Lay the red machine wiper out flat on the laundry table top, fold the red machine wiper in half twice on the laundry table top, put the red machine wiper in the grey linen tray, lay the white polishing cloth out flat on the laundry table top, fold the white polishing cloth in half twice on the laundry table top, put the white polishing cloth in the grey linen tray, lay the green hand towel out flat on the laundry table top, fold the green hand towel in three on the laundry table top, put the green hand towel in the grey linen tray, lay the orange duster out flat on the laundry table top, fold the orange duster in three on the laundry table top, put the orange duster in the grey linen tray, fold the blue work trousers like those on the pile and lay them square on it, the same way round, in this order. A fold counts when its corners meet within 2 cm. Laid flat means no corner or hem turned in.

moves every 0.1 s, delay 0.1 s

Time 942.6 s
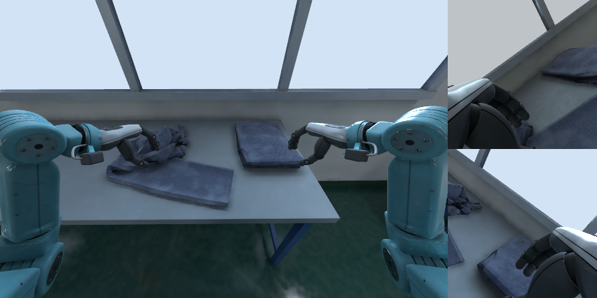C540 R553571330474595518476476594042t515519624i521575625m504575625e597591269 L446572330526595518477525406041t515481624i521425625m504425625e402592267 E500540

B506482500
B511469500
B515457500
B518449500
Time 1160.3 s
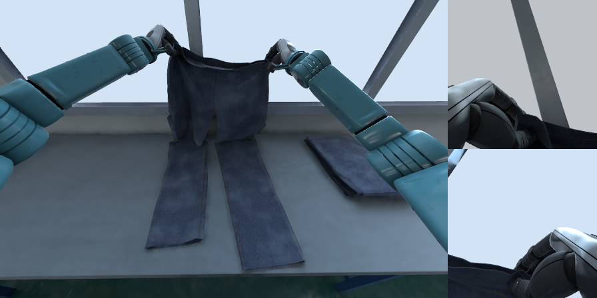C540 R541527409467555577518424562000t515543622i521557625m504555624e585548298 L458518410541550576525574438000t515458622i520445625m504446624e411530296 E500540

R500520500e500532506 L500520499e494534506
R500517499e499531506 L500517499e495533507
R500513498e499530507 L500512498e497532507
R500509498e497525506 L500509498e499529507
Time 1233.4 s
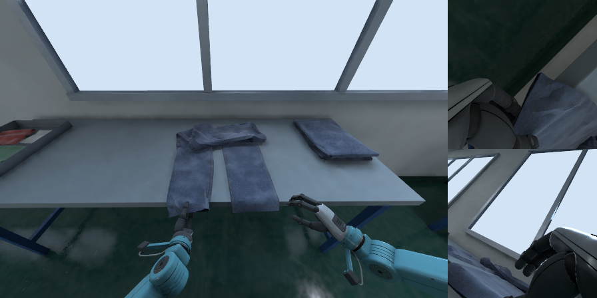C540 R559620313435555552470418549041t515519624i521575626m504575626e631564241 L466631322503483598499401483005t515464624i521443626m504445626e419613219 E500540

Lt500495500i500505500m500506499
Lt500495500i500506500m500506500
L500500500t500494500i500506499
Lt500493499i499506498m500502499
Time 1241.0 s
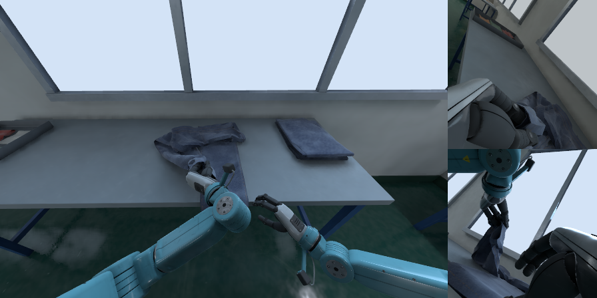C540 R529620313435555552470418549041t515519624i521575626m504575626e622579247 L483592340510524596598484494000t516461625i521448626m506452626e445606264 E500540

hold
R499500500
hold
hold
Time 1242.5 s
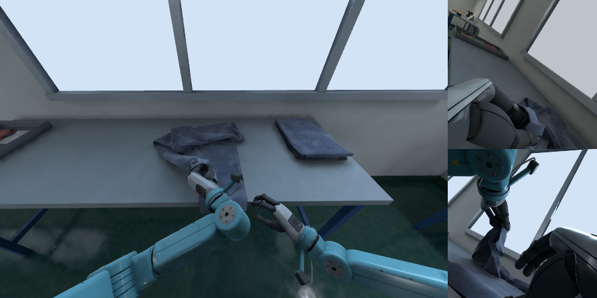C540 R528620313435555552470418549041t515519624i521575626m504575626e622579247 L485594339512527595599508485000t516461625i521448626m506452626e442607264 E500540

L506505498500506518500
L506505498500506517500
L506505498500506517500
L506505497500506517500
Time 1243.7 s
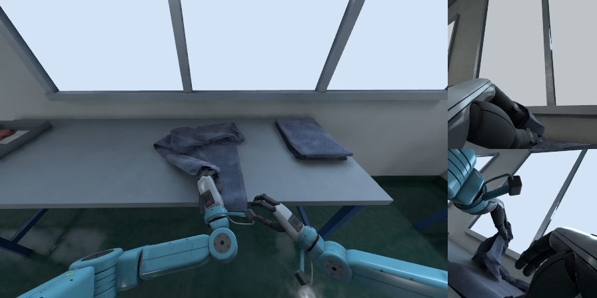C540 R528620313435555552470418549041t515519624i521575626m504575626e622579247 L492601336513537592559571463000t517461625i521448626m506452626e430604267 E500540

L506513492501506515500
L505514492500506515500
L506514491500507514500
L506513491501507514500
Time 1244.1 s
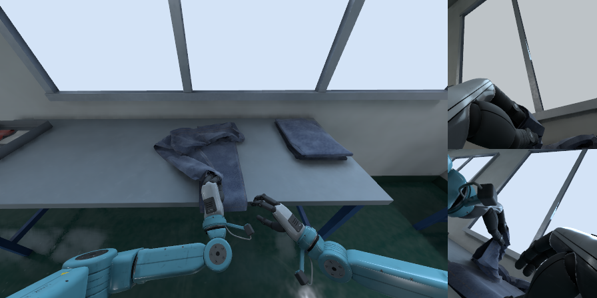C540 R528620313435555552470418549041t515519624i521575626m504575626e622579247 L494606333512539591542581459000t517461625i521448626m506452626e427604266 E500540

L506513491501507515500e492496503
L506513491500507515500
L506512492500506514500
L506513491500506514500
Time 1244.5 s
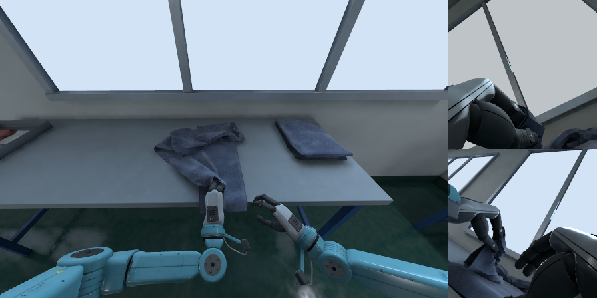C540 R528620313435555552470418549041t515519624i521575626m504575626e622579247 L497611329513541590519588457000t517461625i521448626m506453626e424603267 E500540

L506513492500507514500
L506512492500507514500
L504508495500504509500
hold
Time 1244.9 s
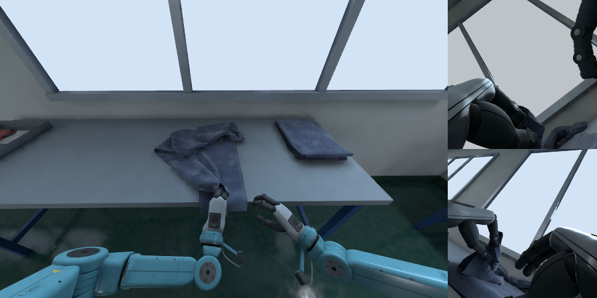C540 R528620313435555552470418549041t515519624i521575626m504575626e622579247 L499617326512544589496590457000t517461625i521448626m506453626e421602267 E500540

hold
hold
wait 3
R505493506499500500500 L498493508500507500500
R509485513497500501500 L495486516500514500500e473478516
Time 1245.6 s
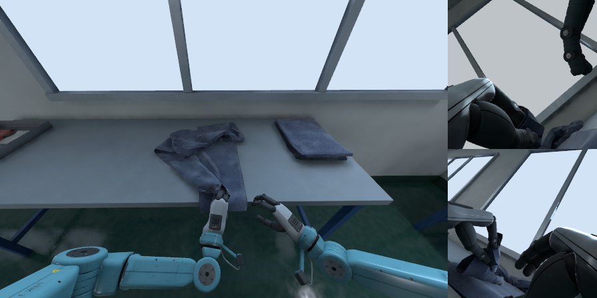C540 R528620313435555552470418549041t515519624i521575626m504575626e623578247 L500618326513544589493590456000t517461625i521448626m506453626e419601268 E500540

R511482517496500501500 L491482520499517500500e467471518
R512482517496500501500 L491482520499517501500e468471515
R513482516497500501500 L492482520499517501500e470470513
R513482516497500500500 L492482520499517500500e473470512
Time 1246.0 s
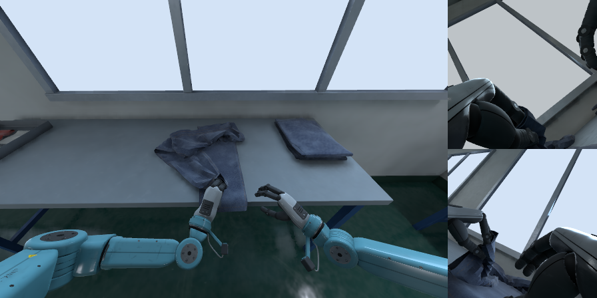C540 R533614319435557550470420553041t515519624i521575626m504575626e625574248 L498611333531545584484589458000t517461625i521447626m506453626e409592273 E500540

R512481516497500500500 L491481520499517500500e476470509
R512481516497500501500 L491481520500517500500e479471507
R511481516497500501500 L492482521500517500500e483472507
R510482516496500501500 L492484521499517500500
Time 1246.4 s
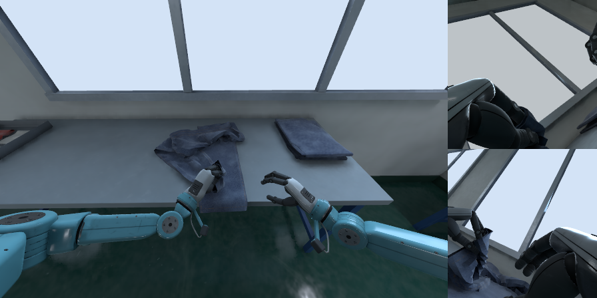C540 R538605326434559547471423557041t515519624i521575626m504575626e628567249 L495602342552546572473589464000t517461625i521447626m506453626e397576278 E500540

R511482517496500501500 L492483521499517500500
R512482517496500501500t500499500i500501500 L492481521498515501500
R510477521494499502500 L494472523495507504500
R507471526490498504500m500501500 L496462524493500507500
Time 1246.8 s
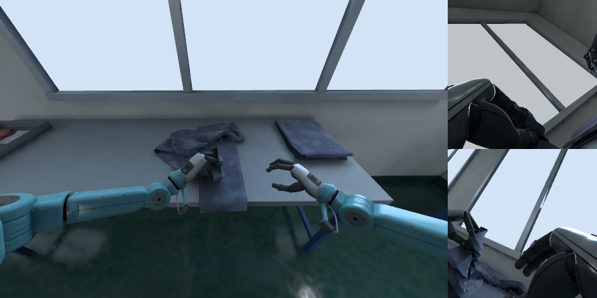C540 R543597333433561542472426561042t515519624i521575626m504575626e629561251 L492595350566548558463588468000t517461625i521447626m506453626e394566281 E500540

R505467529489498505500 L499456523492497508500e498459513
R505466530488498505500t501499500i500501499 L500455523491496509500
R505467530488498505500 L500454524491495509500
R506466531488498506500t500498500m500501500 L499454525491495509500
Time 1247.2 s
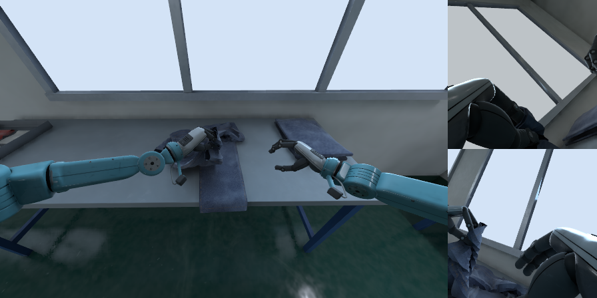C540 R544586343428562532474434570043t515518624i521576626m504576626e628552258 L491580359558560554456580458000t517461625i521447626m506453626e394552286 E500540

R505467530488498506500i500501500 L499455526491495509500e524420509
R505467530488498505500i500501500e491476514 L499455525491495509500e533417503
R506467530488499505500e482464522 L499455525491494509500e540423496
R506466528488499505500e478457523 L500453523492494509500e542435492
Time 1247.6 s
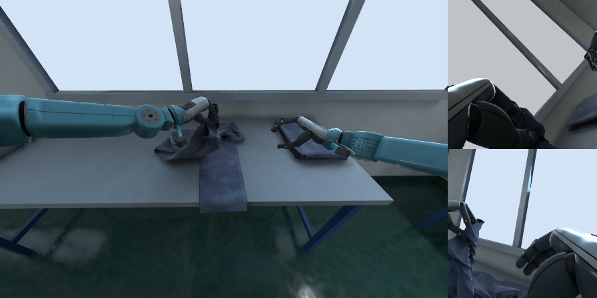C540 R547571357422560517476446581046t515516624i522577625m504577626e621534271 L490560371545575548449566444000t517461625i521447626m506453626e407513289 E500540

R504458523491500505500e482464514 L500452519494495506500e537449489
R501456514492501505500e490477505 L501449513496497504500
R501457509493502505500e494483501 L502452511497497503500
R500456508494502505500e494484500 L501452512498497502500e518484494
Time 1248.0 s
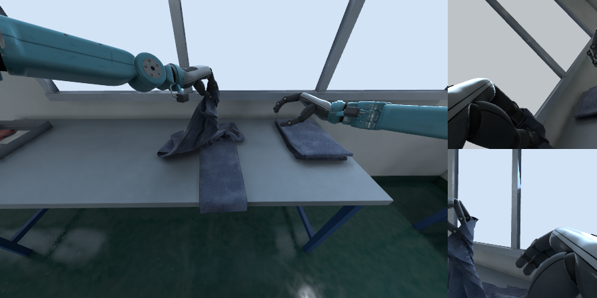C540 R548554365418556509480456588046t515516624i522577625m504577626e616522275 L490541378535583543448556436000t517461625i521447626m506453626e419497286 E500540

R500456509494501505500e492483501 L500452512498497502500e514493498
R500454510494501506500e489479503 L500450511498497502500e512499502
R500455509494501506500e487478503 L500451511497496502500e515504507
R501459508495502505500e487480503 L500455512497496502500e519507510
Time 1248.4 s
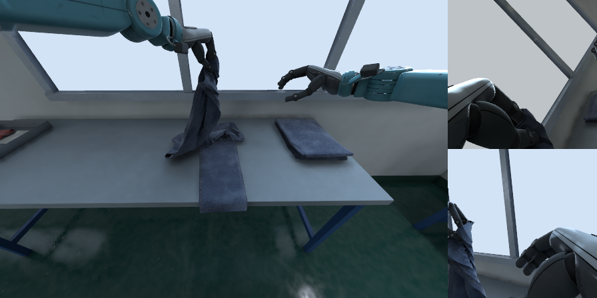C540 R548536368414551506484462591046t515516624i522577625m504577626e613516276 L490522382532585542449553432000t517461625i521447626m506453626e424495285 E500540

R501475505497501503500 L499472508e515506508
R500491502
L500499501
hold
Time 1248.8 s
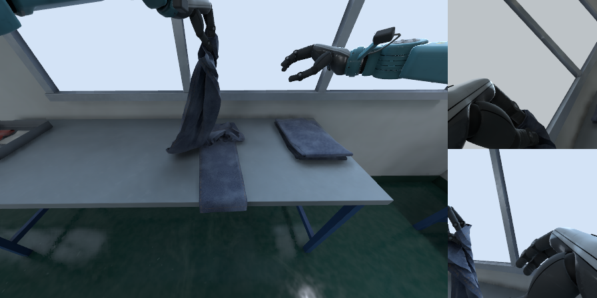C540 R548525370412548505486466593046t515516624i522577625m504577626e609511277 L490511385529587540450549429000t517461625i521447626m506453626e429498288 E500540

hold
hold
hold
R501501500
hold
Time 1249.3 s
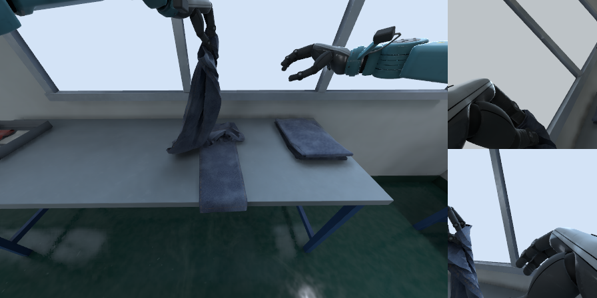C540 R548525370412547505487466593046t515516624i522577625m504577626e609511277 L490510385529587541450550429000t517461625i521447626m506453626e429497288 E500540

hold
hold
R496518489505501497500t500498500i500502500m500502499
R492537478510501494500m500503499
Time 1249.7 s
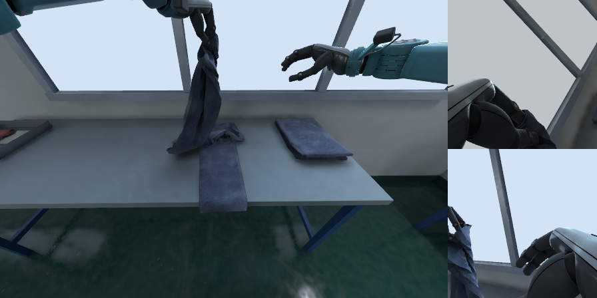C540 R548525370412547505487466593046t515516624i522577625m504577626e609511277 L490510385529587541450550429000t517461625i521447626m506453626e429497288 E500540

R492546472512501493500t500497500i500503500m500503500
R492546473512501492500m500502500
R491546473512501492500t500498500i500502500m500502500
R490545473512501492500t500498500i500502500m500502500
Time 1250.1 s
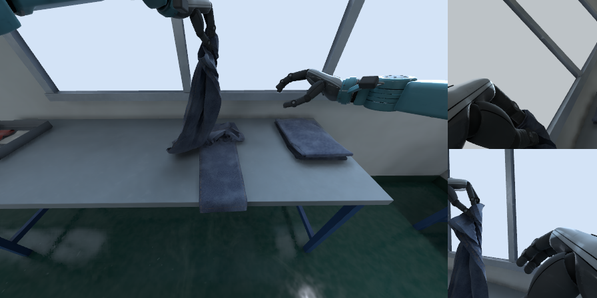C540 R544545360418555516484451586052t515513624i522580625m504580625e622525268 L490510385529587541450550429000t517461625i521447626m506453626e429497288 E500540

R492543474511501493500t500497500i500502500m500502500
R493540475511501493500t500499500i499501500m500501500
R494536477510501494500t500497500i499502500m500502500
R494533479508501494500
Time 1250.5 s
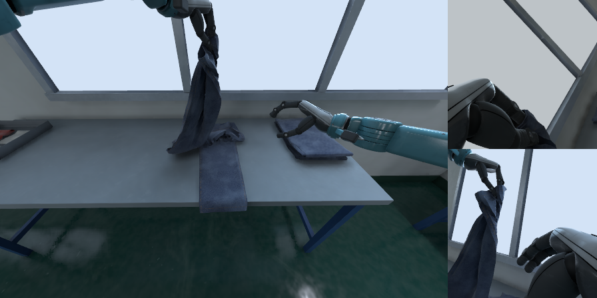C540 R541563349425560527480440577056t515511624i521582625m504582625e627544262 L490510385529587541450550429000t517461625i521447626m506453626e429497288 E500540

R495530480508501495500t501500500i500500501m500501500
R495529481508501495500t500498500i500502500m500502500
R495530481508501495500
R493530482508500495500t500499500m500501500
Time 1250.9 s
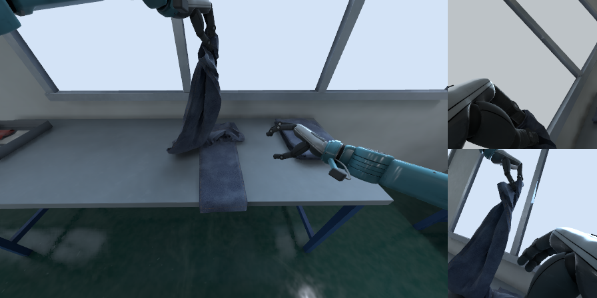C540 R540574342430562535477433571059t515510624i521584626m504584625e628556257 L490510385529587541450550429000t517461625i521447626m506453626e429497288 E500540

R488532481507503495500t500498500i500502500m500502500
R482534480507507496500t500499500i501500500m500501500
R478535479508509497500t500498500i500502500m500502500
R476536478508510497500t500499500i500501500m500501500
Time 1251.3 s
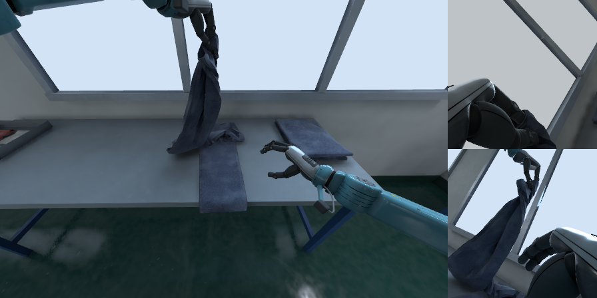C540 R534589334437562547475427563063t515508624i521586625m504586625e622580246 L490510385529587541450550429000t517461625i521447626m506453626e429497288 E500540

R475536477507511497500t500497500i500503500m500503500
R476537476507511497500t500499500i500501500m500501500
R476536476508511496500t500497500i500503500m500502500
R475535477508510496500i500502500
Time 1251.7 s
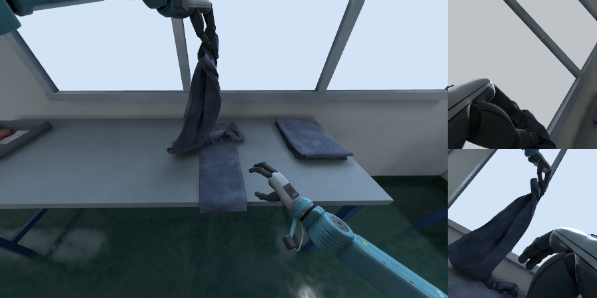C540 R525602326447559561481422559067t515506624i521588625m504588625e608599233 L490510385529587541450550429000t517461625i521447626m506453626e429497288 E500540

R480526483506508497500e445524456
R490513491m500501500e479507483
Re508497506
Re521493517
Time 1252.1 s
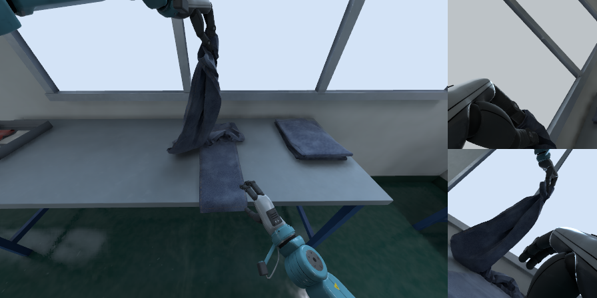C540 R518613320457555571484418554070t515504624i521590625m504589625e588610216 L490510385529587541450550429000t517461625i521447626m506453626e429498288 E500540

Re524491521
R499499500e524489524
Re525487527
R495509496501502499500t500499500i500501500m500501500e509495515
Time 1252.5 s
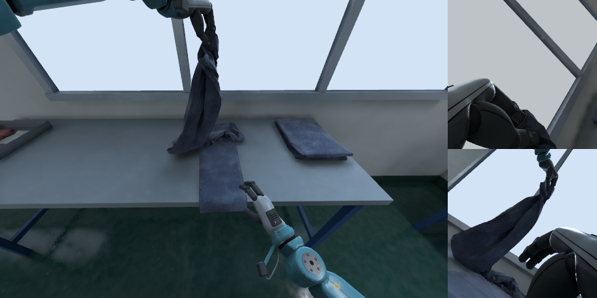C540 R518613319457555571484418554071t515504624i521590625m504590625e600605227 L490510385529587541450550429000t517461625i521447626m506453626e429497288 E500540

R485524487504506498500e483510493
R477529487506508497500
R475526497504507498500
R476522507503506498500
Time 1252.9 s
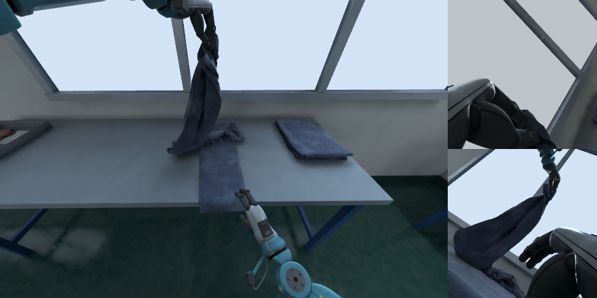C540 R512621316464552578486415551072t515503624i521590625m504590625e590610225 L490510385529587541450550429000t517461625i521447626m506453626e429497288 E500540

R476521510502506498500
R475520510501506499500
R475519510501506499500
R481515507501504499500
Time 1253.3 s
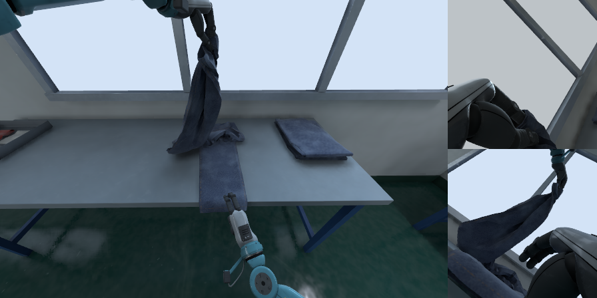C540 R503629320471550581488414549072t515503624i521590625m504590625e579614227 L490510385529587541450550429000t517461625i521447626m506453626e429497288 E500540

R491507504501502499500
hold
hold
hold
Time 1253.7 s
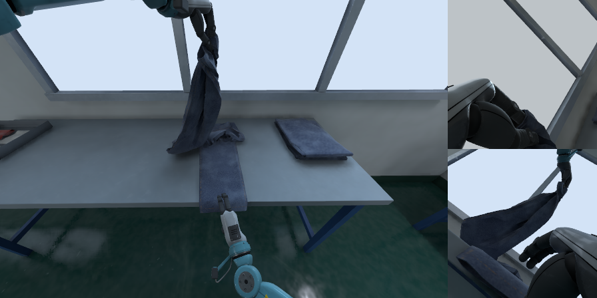C540 R498633322475550583489413548072t515503624i521590625m504590625e572615230 L490510385529587541450550429000t517461625i521447626m506453626e429497288 E500540

hold
hold
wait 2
R501501508t500501500i500499500m500499500
R501501516t500502500i500498500m500498500
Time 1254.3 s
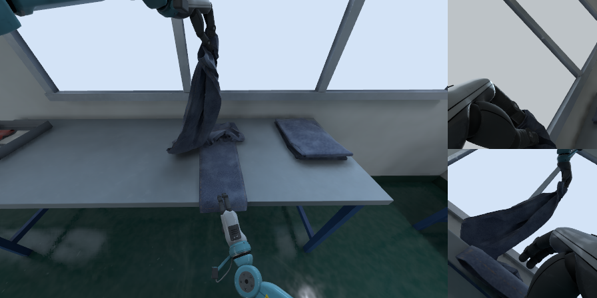C540 R498633322475550583489413549072t515503624i521590625m504590625e572615231 L490510385529587541450550429000t517461625i521447626m506453626e429497288 E500540

R501501519t500504500i500496500
R501501517t500502500m500498500
R501495510m500499500
R500490502t500508500i500494500m500496500
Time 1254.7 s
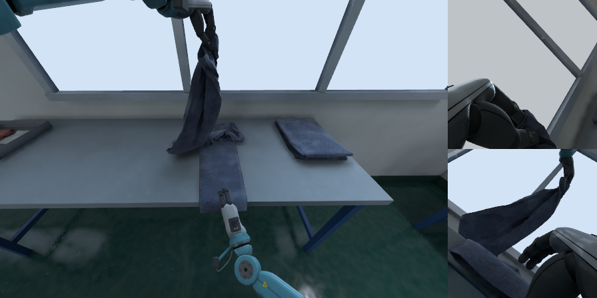C540 R499633329475550583489413549067t515506624i521587625m504588625e571615235 L490510385529587541450550429000t517461625i521447626m506453626e429497288 E500540

R500489498t500502500i500497500m500498500
R501490497t500506500i500494500m500493500
R501491497i500495500m500489500
R500492497t500506500i500493500m500488500
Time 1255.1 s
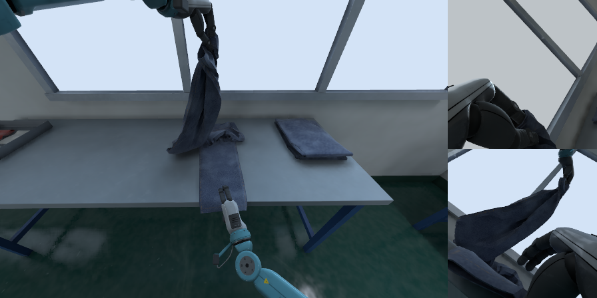C540 R499629329475550583489413549059t515510625i521582625m504585625e571615234 L490510385529587541450550429000t517461625i521447626m506453626e429497288 E500540

R500493498t500510500m500494500
R500495498t500511500i500493500m500494500
R501498498t500510500i500490500m500495500
R501500498t500511500i500488500m500493500
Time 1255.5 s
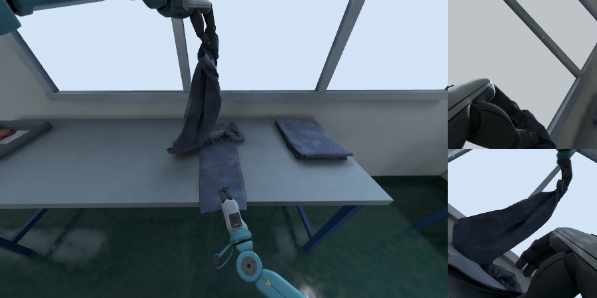C540 R499626328475550583489413549039t515520625i521575625m504573625e571615232 L490510385529587541450550429000t517461625i521447626m506453626e429497288 E500540

R501501498t500504500i500495500
R500502498t500504500i500495500m500495500
R500503498t500505500i500495500m500495500
R500504498m500495500
